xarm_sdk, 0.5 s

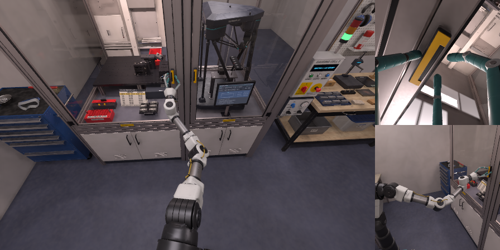R 295 -1101 633, 23 -96 17, 97 23 -1, 47, tips 0 -38 200, 22 13 200, -23 13 200. Base. Head -80 49. Camera -14 -92 1293, 11 -64 -76, -99 -17 0
arm.set_servo_cartesian([295.0, -1101.2, 632.7, -2.0, 80.2, -78.7])
arm.set_gripper_position(231)
arm.move_thumb(0.0, -38.4, 199.6)
arm.move_index(22.5, 12.9, 199.6)
arm.move_middle(-22.5, 13.0, 199.6)
base.move(0.0, 0.0, 0.0)
head.move(-80.2, 48.8)

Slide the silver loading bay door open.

arm.set_servo_cartesian([295.0, -1101.3, 632.7, -1.8, 80.2, -78.6])
arm.set_gripper_position(160)
arm.move_thumb(0.0, -38.2, 199.6)
arm.move_index(12.7, 7.1, 199.6)
arm.move_middle(-12.7, 7.2, 199.6)
base.move(-0.1, 0.0, 0.0)
head.move(-80.0, 48.8)
